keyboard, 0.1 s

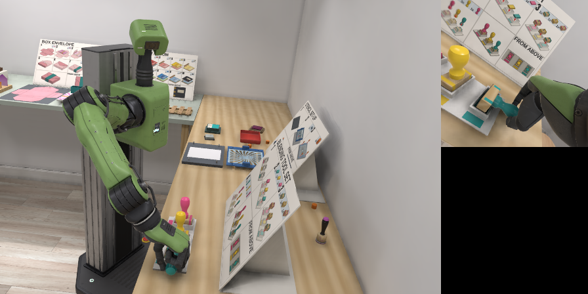R -59 636 736, 0 100 0, 100 0 -5, 13, tips 15 27 125, 16 66 126, 6 43 67, -10 41 60. Base. Camera 675, 4 39 92, 100 -10 0

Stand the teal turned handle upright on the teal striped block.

> d1 r4 x13
